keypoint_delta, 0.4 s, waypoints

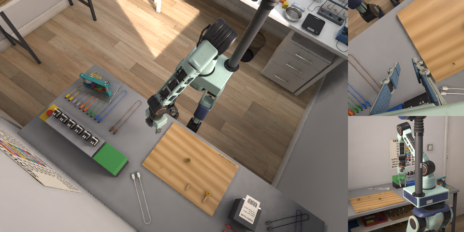R 16 1052 385, -1 100 0, 62 0 -78, 36. Base. Camera 1173, 10 91 40, 99 -11 0

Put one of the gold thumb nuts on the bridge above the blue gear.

R615527412488499485513499513 B500500500
